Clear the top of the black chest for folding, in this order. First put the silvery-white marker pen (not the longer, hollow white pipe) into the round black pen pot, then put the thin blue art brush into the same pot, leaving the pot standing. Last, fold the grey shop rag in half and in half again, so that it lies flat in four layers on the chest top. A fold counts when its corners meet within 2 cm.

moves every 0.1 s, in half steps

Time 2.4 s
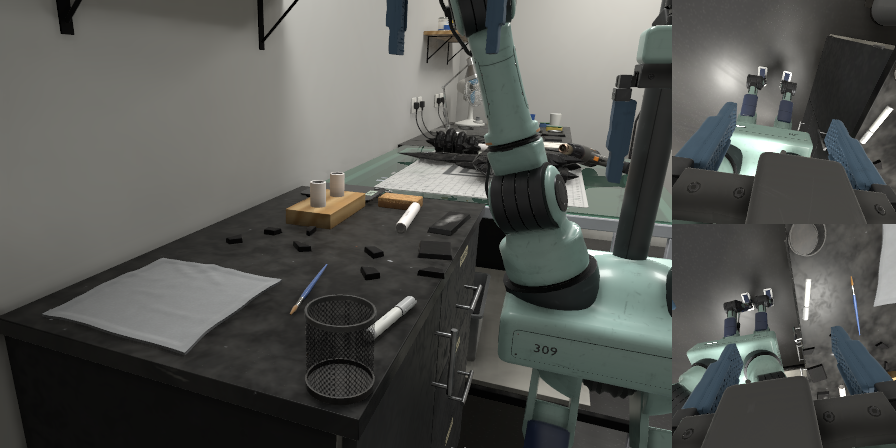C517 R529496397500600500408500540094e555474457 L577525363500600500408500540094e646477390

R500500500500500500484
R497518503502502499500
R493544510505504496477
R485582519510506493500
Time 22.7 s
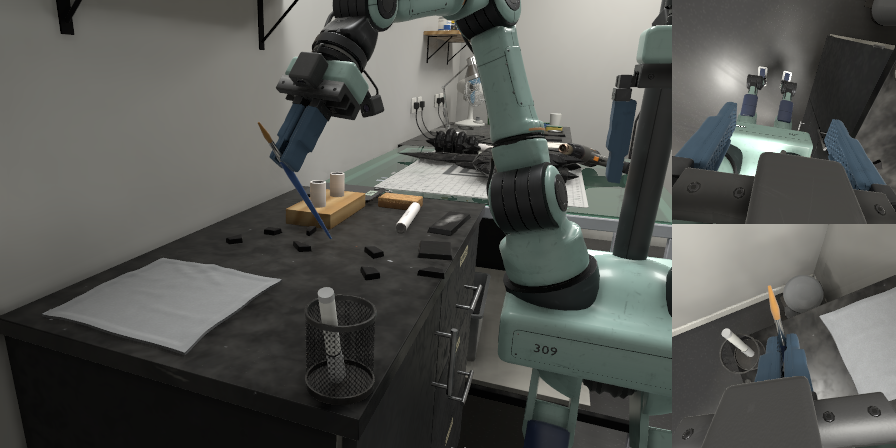C517 R485525395456577454422492562007e563474476 L577525363500600500408500540094e646477390

R504440368445524534500
R505460380450520529500
R507478400459514522500
R506492434473508514500
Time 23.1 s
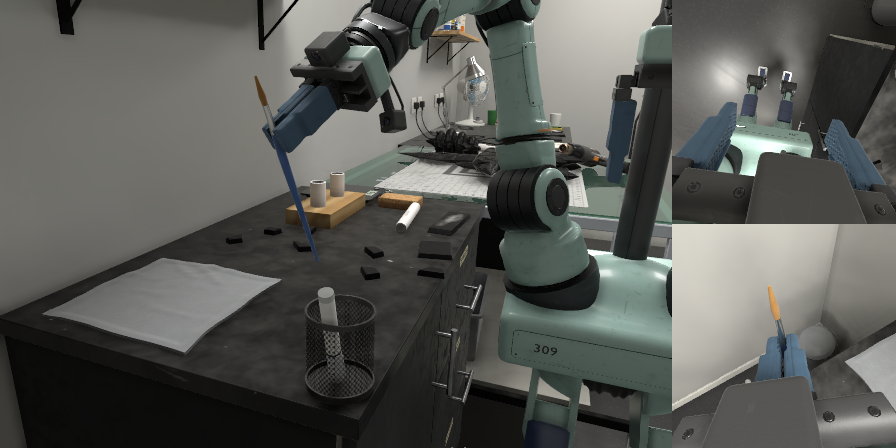C517 R485517377438554443431497572007e568471467 L577525363500600500408500540094e646477390

R504500463
hold
hold
hold
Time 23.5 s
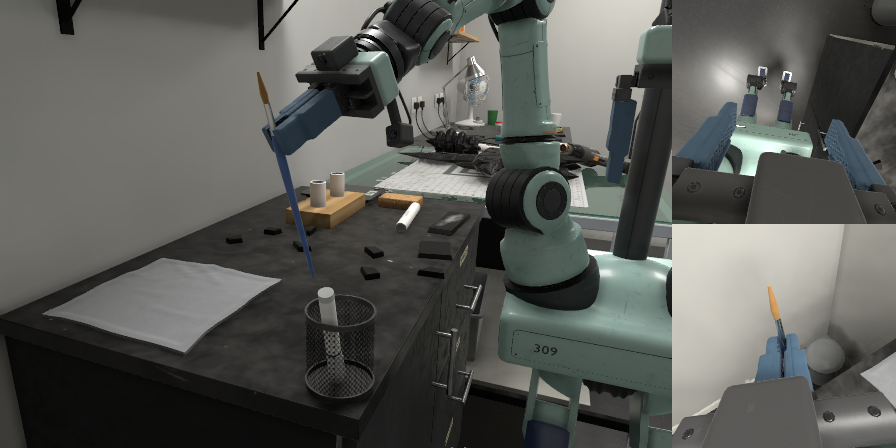C517 R485517373436549441432500573007e571470462 L577525363500600500408500540094e646477390

hold
R506522505
R509546510
R517572516
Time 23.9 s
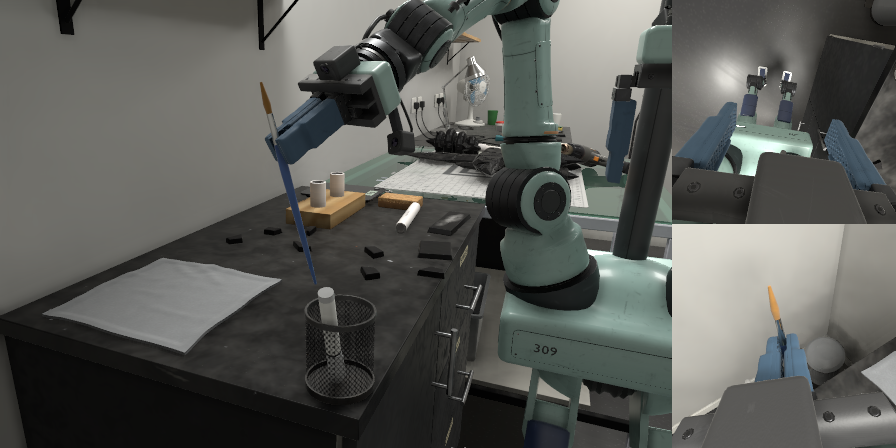C517 R486520373436549441432500574007e572470461 L577525363500600500408500540094e646477390

R520586519
R523594521
R523600521e552504406
R520598519e541510405
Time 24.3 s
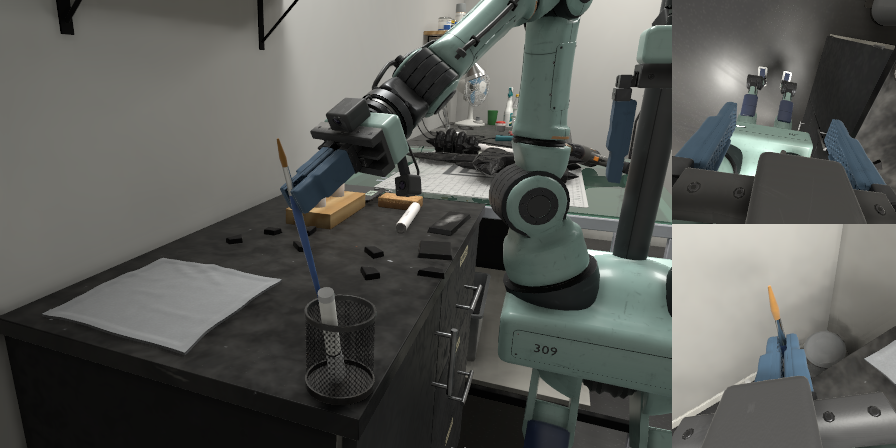C517 R489534376436548441432500573007e580470451 L577525363500600500408500540094e646477390

R518592520e529512413
R515578516e516512431
R515564515e507512446
R512552513e500510458
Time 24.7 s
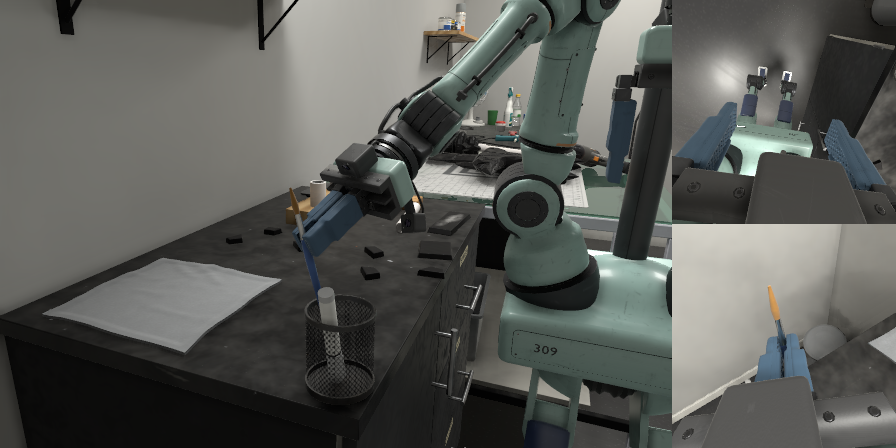C517 R492546379436549441432500573007e584472439 L577525363500600500408500540094e646477390

R511544509500500500525e498508465
R506530507e497506476
hold
hold
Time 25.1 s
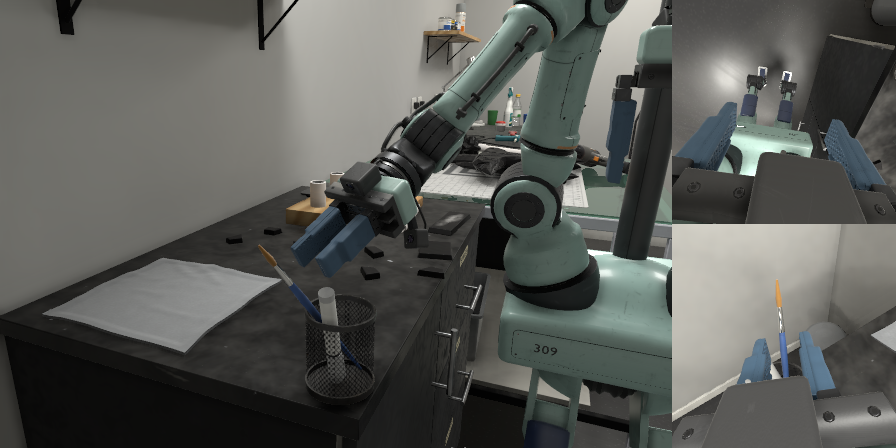C517 R493550380436548441432500573032e584473434 L577525363500600500408500540094e646477390

hold
hold
hold
R517482516
R530464533499500498506
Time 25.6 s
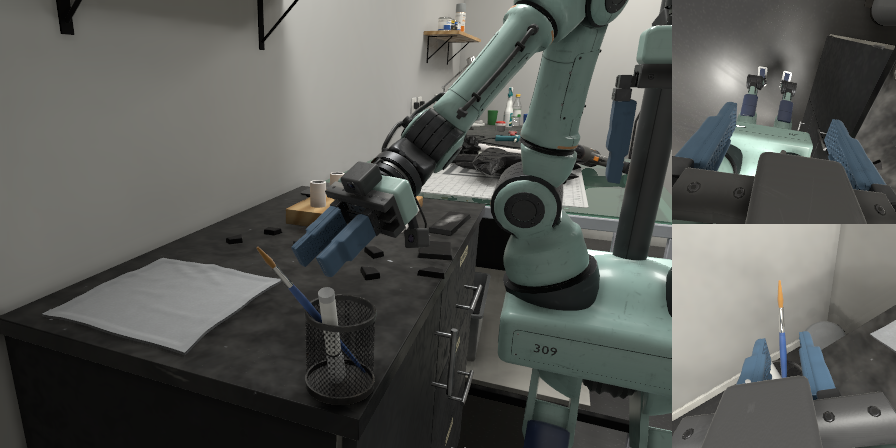C517 R494550381436549441432500574032e584473435 L577525363500600500408500540094e646477390

R539450555500502494500
R534448569501506487530
R515468566501510483500e508488623
R495488554502512479500e475492603
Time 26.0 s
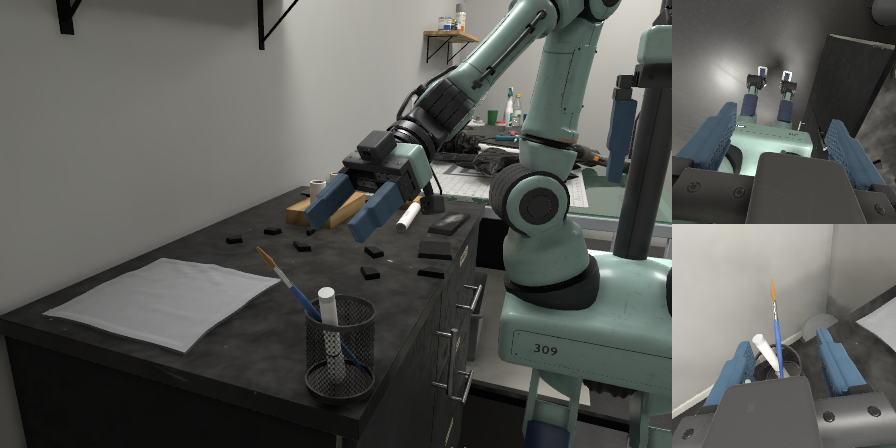C517 R499543390437552442434504575066e590470451 L577525363500600500408500540094e646477390

R479506542502512477500e448496586
R470512534502512477500e425502588
R470516532502514477500e411508596
R468516532502514479500
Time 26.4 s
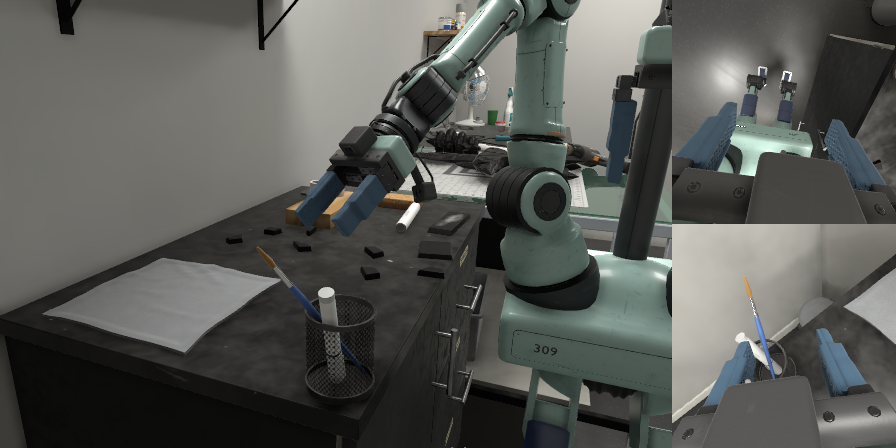C517 R495544395440560447440511579066e581470465 L577525363500600500408500540094e646477390

R469520530504514476504
R452534543507522465500e401526568
R429552564510532449500e391530542
R408566587513544436500
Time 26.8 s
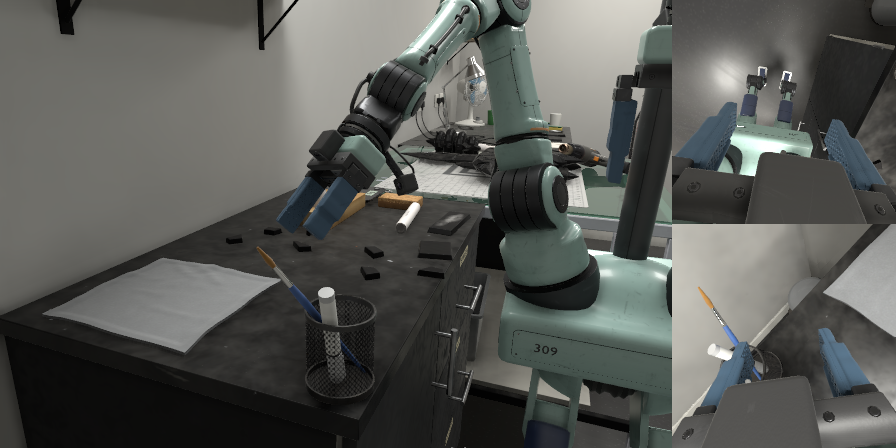C517 R486549403446572456454518587070e566474477 L577525363500600500408500540094e646477390

R395576599517552429500
R391576604519558428500
R390574609523564429500
R388570609527568434500
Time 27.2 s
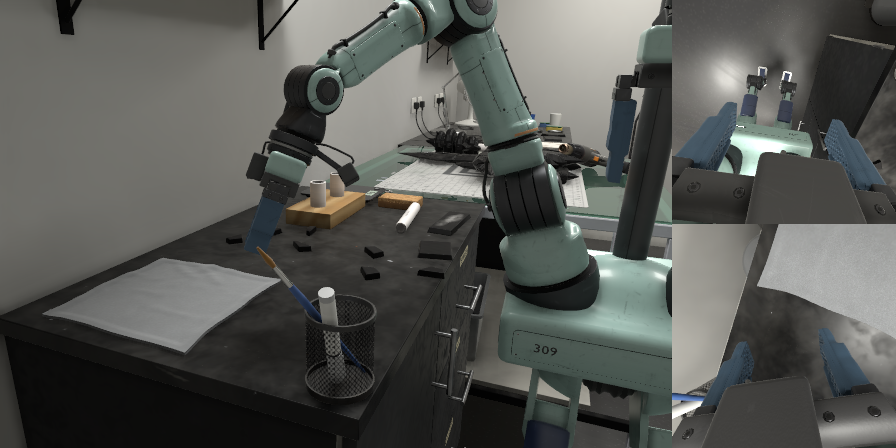C517 R470561419468592478490520598070e550477469 L577525363500600500408500540094e646477390

R389566607529568442500
R401570591528560454500
R422582568522546467500
R448590544514530477500
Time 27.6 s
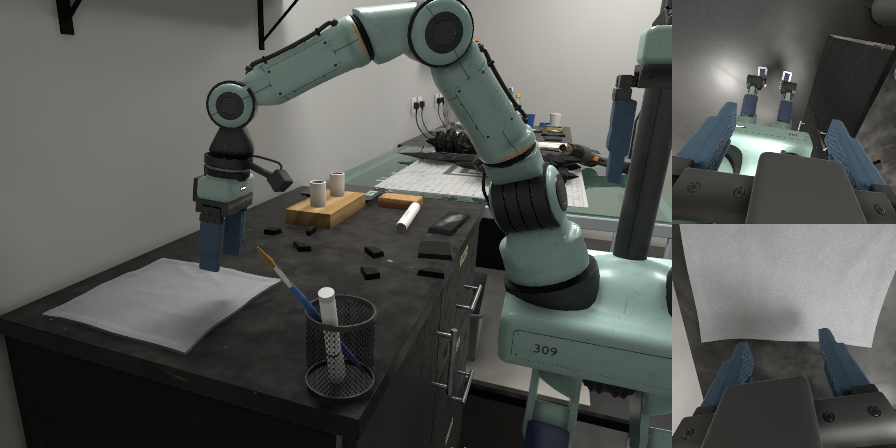C517 R456572432489599499523504597070e534486440 L577525363500600500408500540094e646477390

R470590527509518487500
R487570514
R495544506
hold
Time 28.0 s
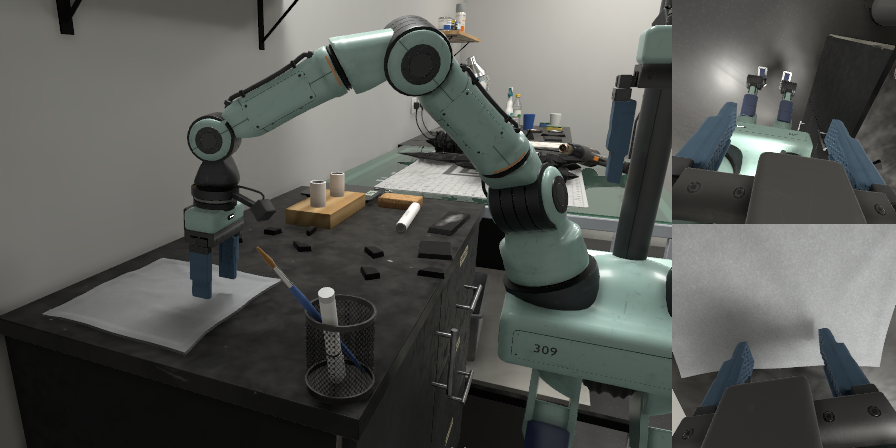C517 R453582435493600502529500596070e526495433 L577525363500600500408500540094e646478390

hold
hold
hold
R500504500
R500516500
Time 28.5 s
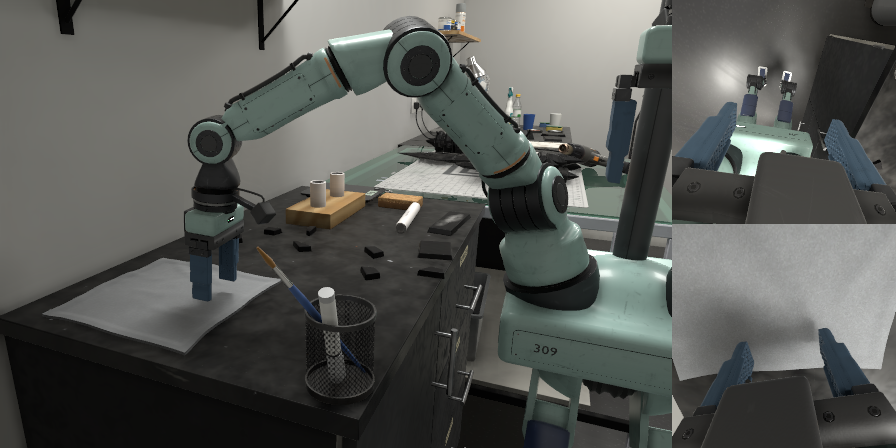C517 R453583435493600502529500596070e526495433 L577525363500600500408500540094e646478390

R500530500
R500536500
R502532499
R515522496
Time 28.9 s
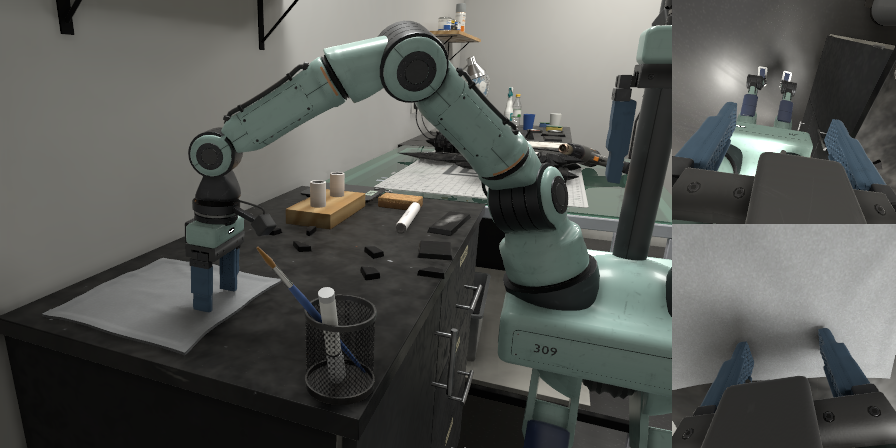C517 R453588435493600502529500596070e525497432 L577525363500600500408500540094e646478390

R533512491
R550506486
R563504482
R562504482
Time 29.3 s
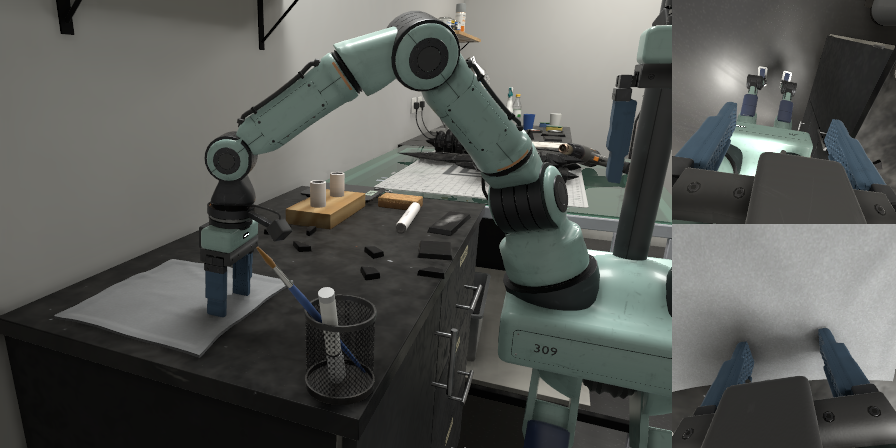C517 R460588433493600502529500596070e528493433 L577525363500600500408500540094e646477390

R555502482
R538502489
hold
hold
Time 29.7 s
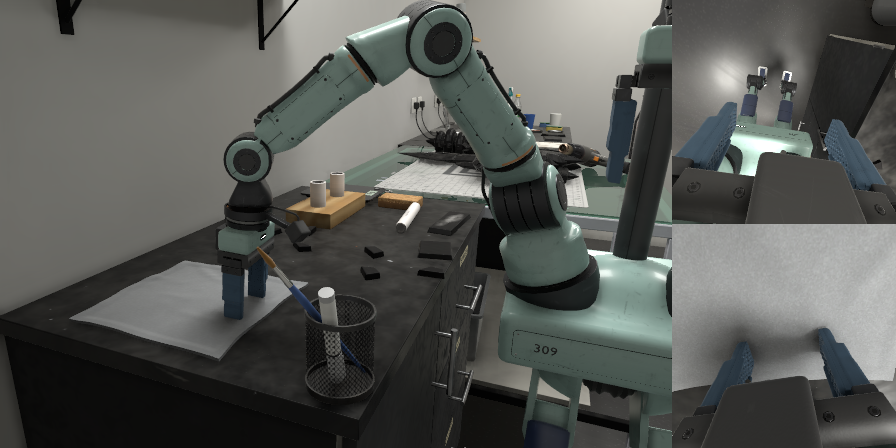C517 R465588431493600502529500596070e532489434 L577525363500600500408500540094e646478390

R504504499
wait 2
R501478496
R499454484499496498490
R495440447501476496490
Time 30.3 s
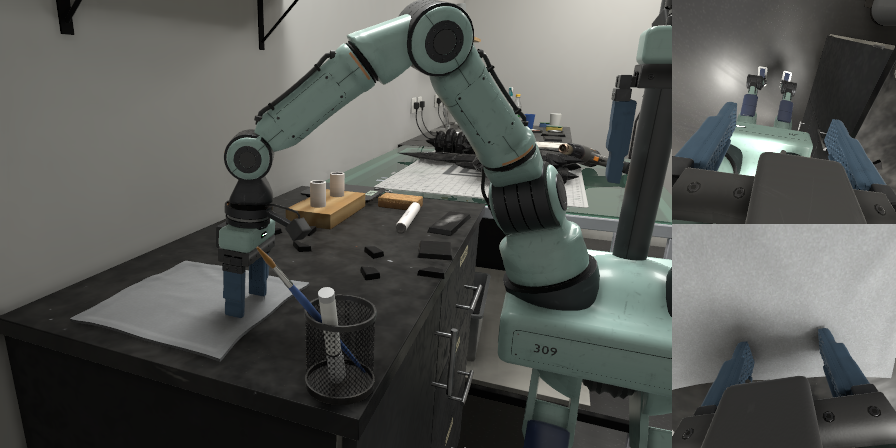C517 R466586431493600502529500596060e533488435 L577525363500600500408500540094e646478390

R492442407502450493480
R488454370502428491500
R486464350502416491500
R485478348500416492500
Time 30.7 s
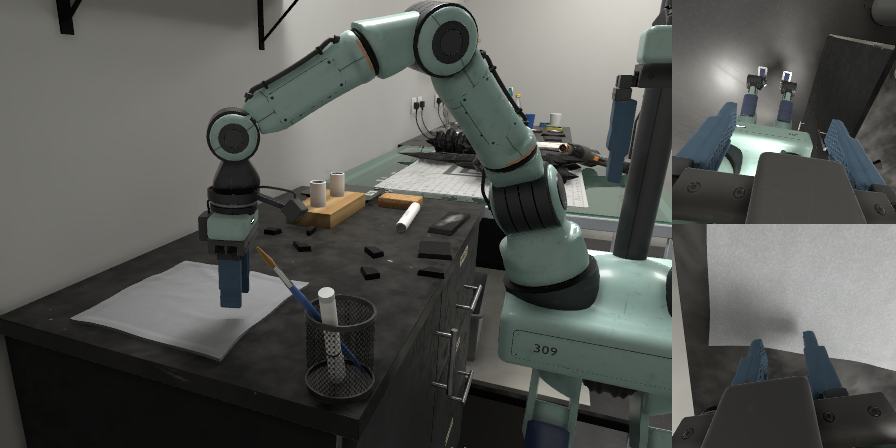C517 R464578415496600501499499600040e533490431 L577525363500600500408500540094e646477390

R489492360500422492500
R491518396498444494500
R494538437499466496500
R498538471
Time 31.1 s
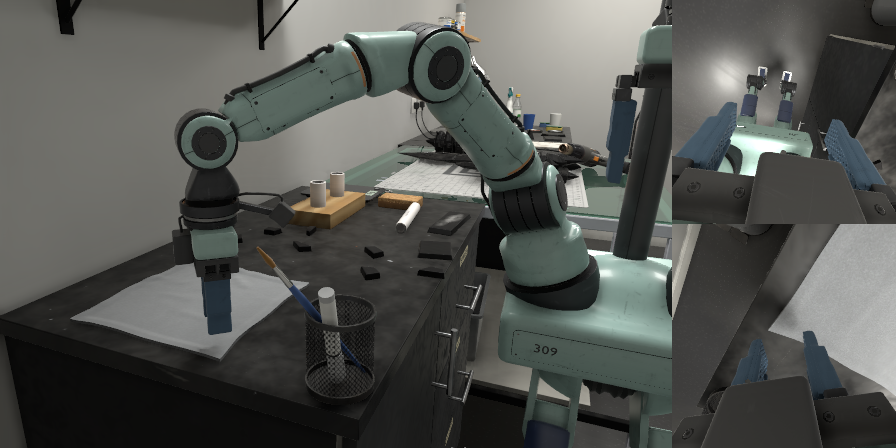C517 R462579397500600500466500594040e529498423 L577525363500600500408500540094e646477390

R501526487
hold
R499504498
hold
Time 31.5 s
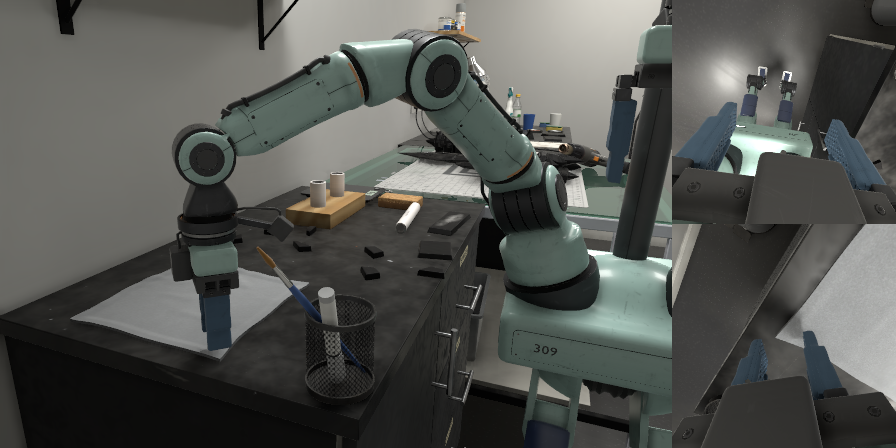C517 R462582395500600500463500593040e528500422 L577525363500600500408500540094e646478390

hold
R501516502
R501530502
R502540501
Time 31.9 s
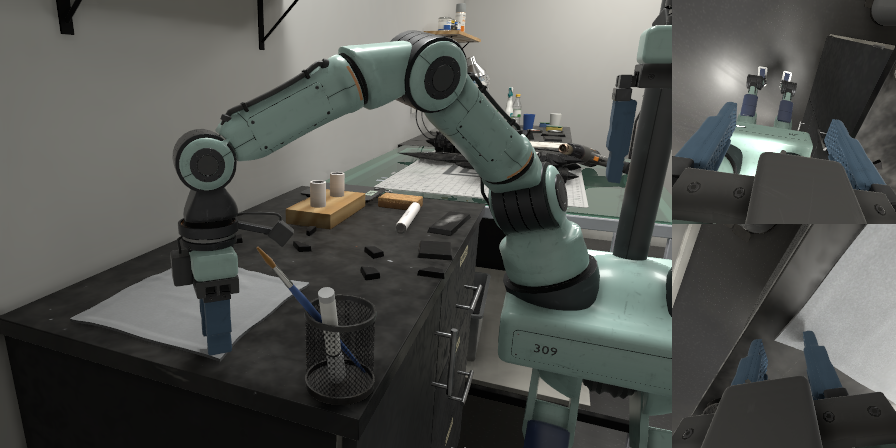C517 R462585395500600500463500593040e528500421 L577525363500600500408500540094e646477390

R501540502
R498528507
R495516512500500500460
R493506519
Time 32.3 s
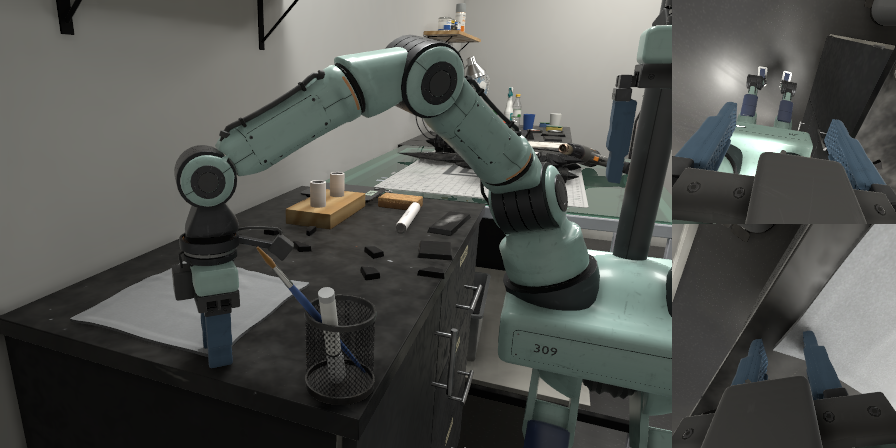C517 R462589396500600500463500593039e527502421 L577525363500600500408500540094e646477390

R492504521
R493502519
hold
hold
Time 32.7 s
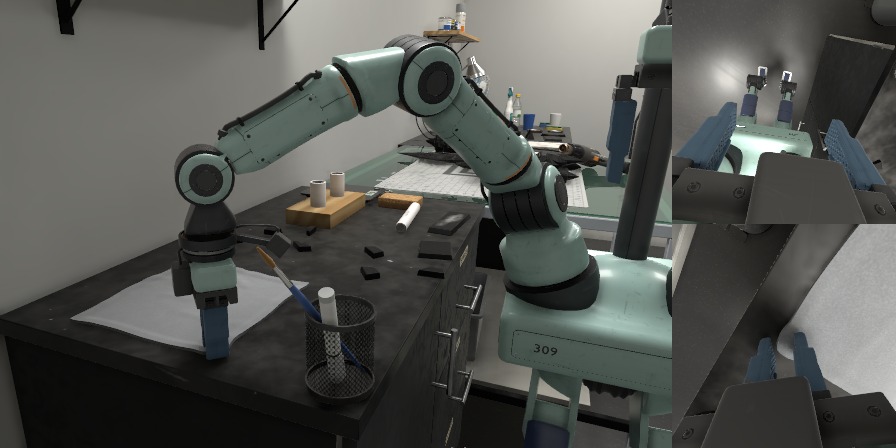C517 R461589399500600500464500593007e526501422 L577525363500600500408500540094e646477390

hold
hold
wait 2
R483490513498504501500
R467478530499512502500
